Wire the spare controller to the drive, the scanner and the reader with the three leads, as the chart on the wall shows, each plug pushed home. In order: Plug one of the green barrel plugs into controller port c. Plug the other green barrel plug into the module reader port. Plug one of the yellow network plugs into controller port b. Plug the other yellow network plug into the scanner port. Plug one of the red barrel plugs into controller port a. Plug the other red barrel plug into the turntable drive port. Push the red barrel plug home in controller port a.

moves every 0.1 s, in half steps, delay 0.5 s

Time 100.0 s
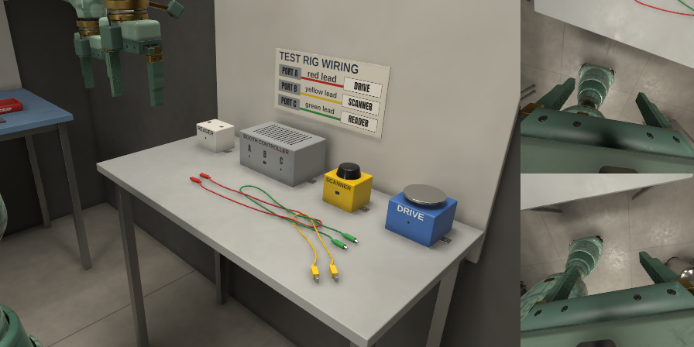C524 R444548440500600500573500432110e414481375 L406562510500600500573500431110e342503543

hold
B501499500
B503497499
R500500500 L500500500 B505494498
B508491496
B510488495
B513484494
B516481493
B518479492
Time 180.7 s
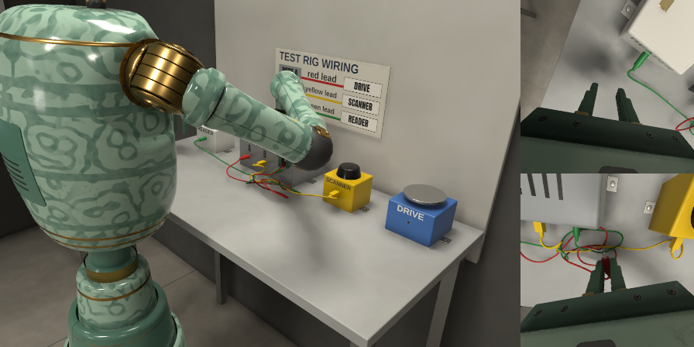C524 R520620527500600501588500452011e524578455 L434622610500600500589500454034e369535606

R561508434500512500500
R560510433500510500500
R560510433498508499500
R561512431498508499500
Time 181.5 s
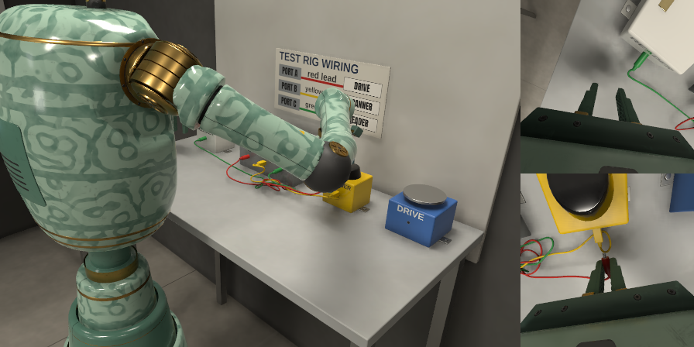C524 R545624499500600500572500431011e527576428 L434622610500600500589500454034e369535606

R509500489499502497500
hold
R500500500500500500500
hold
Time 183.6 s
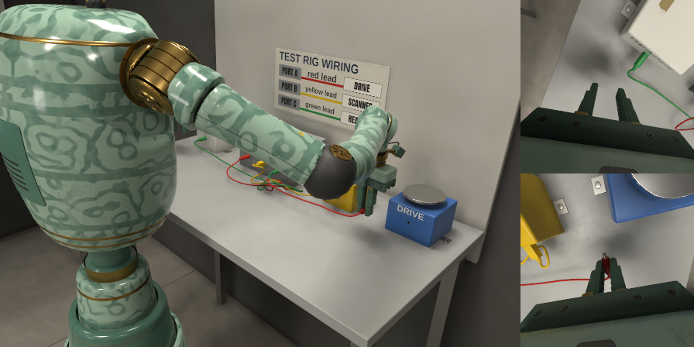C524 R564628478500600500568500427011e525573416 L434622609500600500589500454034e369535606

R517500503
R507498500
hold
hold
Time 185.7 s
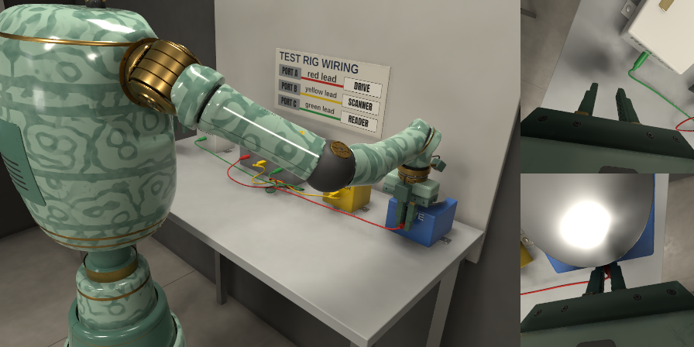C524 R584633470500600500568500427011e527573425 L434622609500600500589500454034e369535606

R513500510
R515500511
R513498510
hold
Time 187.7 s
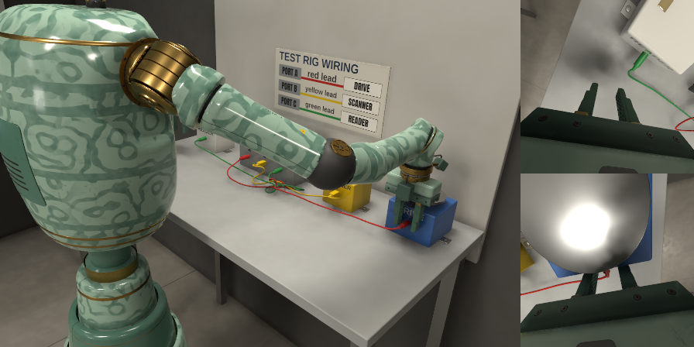C524 R586633471500600500568500427033e528573427 L434622609500600500589500454034e369535606

R438430439 L592500412500520500500
R442442444 L596502410498520499500
R453454454 L596502414498520499500
R470472471 L601502429500518500500
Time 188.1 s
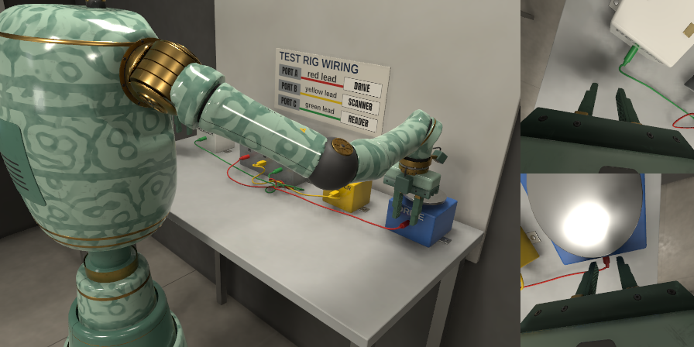C524 R582624468501600500568499427033e527569417 L442622603500600500586501448034e379535606

R484486484 L609504443501516498500
L612510463499514497500
L603516478499512497500
L569532492501508498500
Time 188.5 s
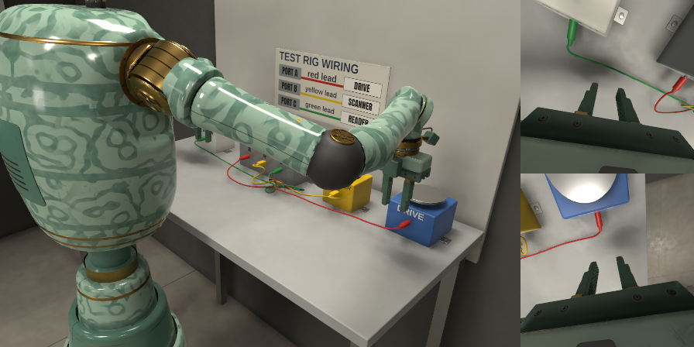C524 R571612458502600500568499427033e524560402 L458623587500600501578501438034e395536604

L535546499501504498500
L511540504
L501520505
R498498499 L498506503
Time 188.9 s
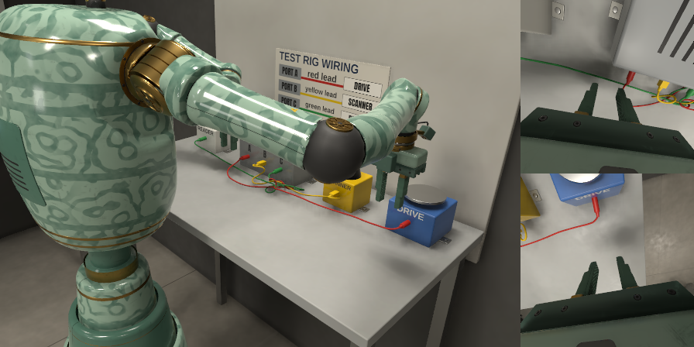C524 R567608454501600500568500427033e523555397 L480624574500600500570501429034e417540595

hold
L499500502
hold
hold
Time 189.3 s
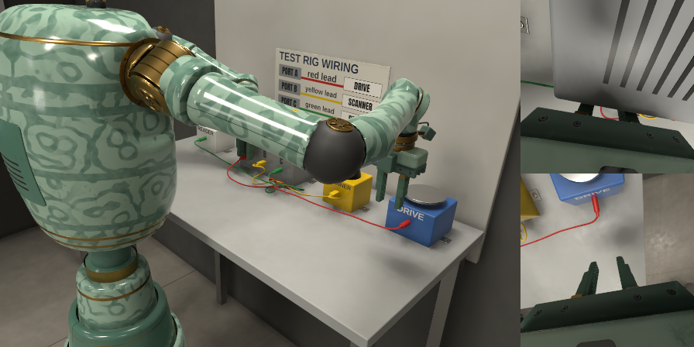C524 R567608454500600500568500427033e523555397 L490632573500600500568500426034e426547588

hold
L498500499500500500466
hold
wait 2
L501498503
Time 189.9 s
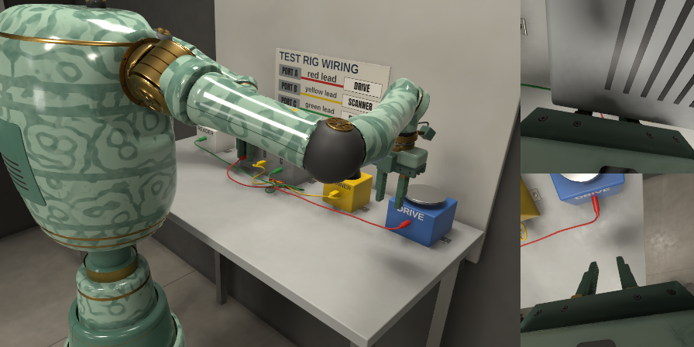C524 R567608454500600500568500427033e523555397 L490633573500600500568500426034e426547588

L504498505
L508498509
L513498514
L514498515
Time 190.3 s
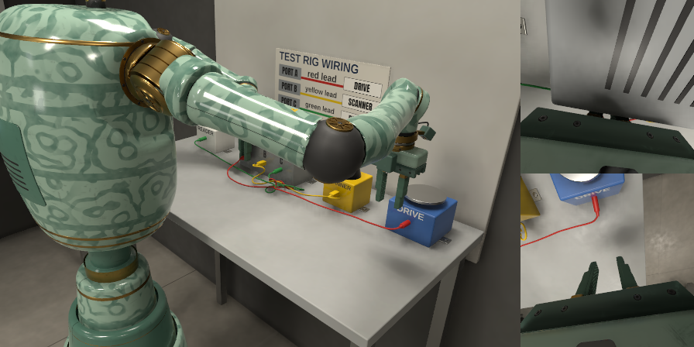C524 R567608454500600500568500427033e523555397 L490633573500600500568500426012e426547588

L513498514
L508498509
L504498505
L501498503
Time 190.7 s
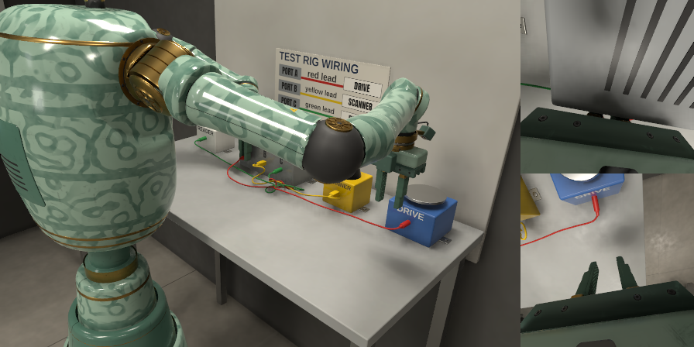C524 R567608454500600500568500427033e523555397 L490633573499600499568500426012e427547588

L498498499
hold
L498498499
hold
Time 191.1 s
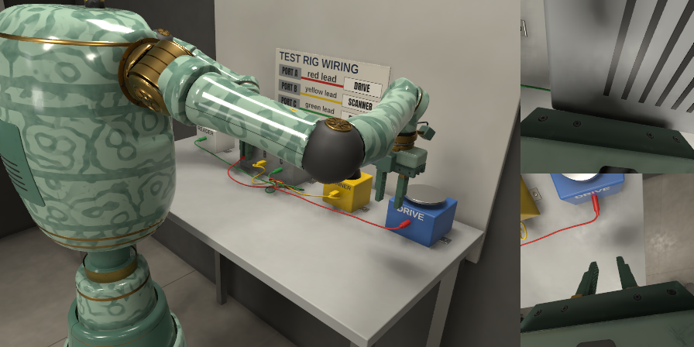C524 R567608454500600500568500427033e523555397 L491633574499600500568500426012e427547587

hold
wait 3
L497498498
hold
hold
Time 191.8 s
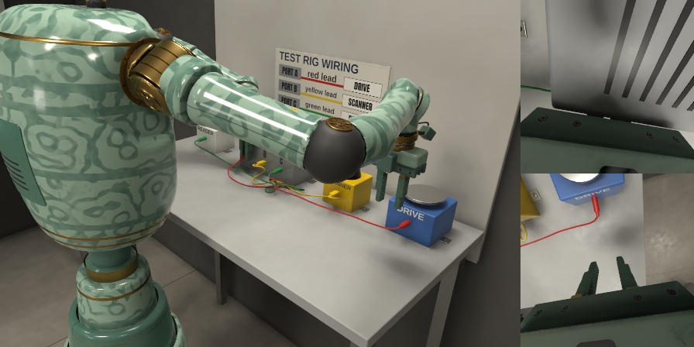C524 R567608454500600500568500427033e523555397 L491633574500600500568500426012e426547588

L497498498500500500522
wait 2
L500498500
L498490499
L496474495
L483452486
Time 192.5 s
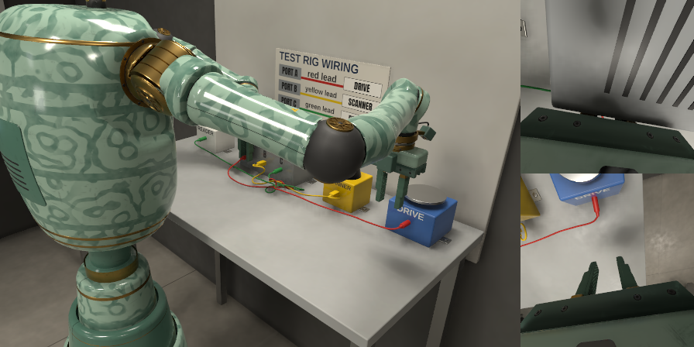C524 R567608454500600500568500427033e523555397 L490633574500600501568500426034e426547588

L463430467
L447420451
L438424439
L440434440
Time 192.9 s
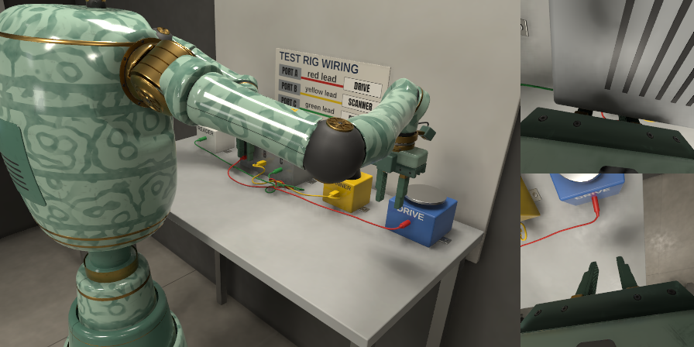C524 R567608454500600500568500427033e523555397 L490631574500600501568500426034e426546588

L447446448
L460462465
L478480483
L491494492
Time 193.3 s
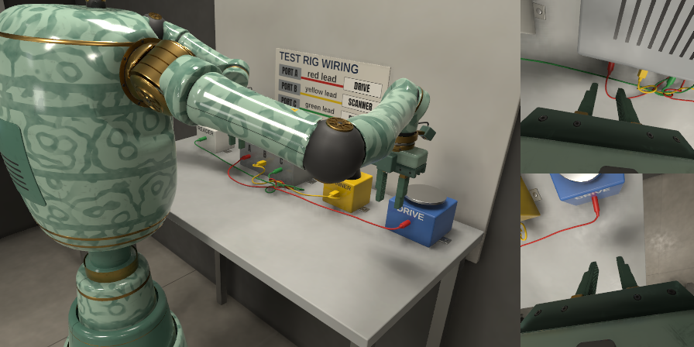C524 R567608454500600500568500427033e523555397 L481616565501600501568500426034e419534593

L498498496
hold
hold
hold
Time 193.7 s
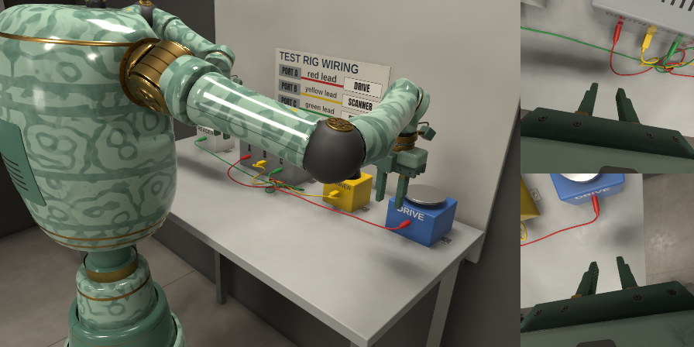C524 R567608454500600500568500427033e523555397 L472607557501600501568500426034e415528595

hold
hold
L500500500
hold
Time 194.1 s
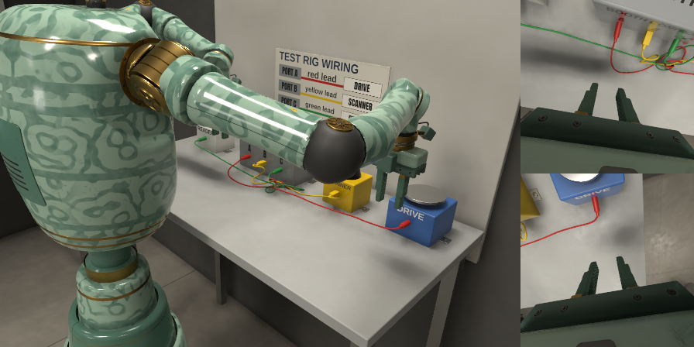C524 R567608454500600500568500427033e523555397 L472607557500600501568500426034e415528595

hold
L500500500
hold
hold
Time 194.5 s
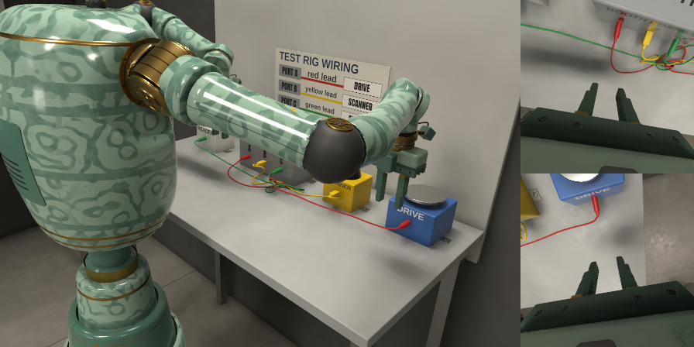C524 R567608454500600500568500427033e523555397 L472607557500600501568500426034e415528595

done
